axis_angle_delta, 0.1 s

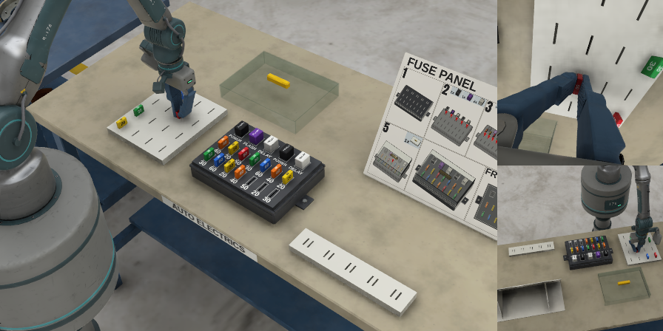R 544 -22 32, -1 0 -100, 18 98 0, 8. Base. Camera -552 -984 1221, 59 41 -70, 50 -86 -8

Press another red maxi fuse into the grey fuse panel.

position: 0.0 0.0 0.2; rotation: -0.43 -0.84 -0.34 0.1; gripper: 0.0
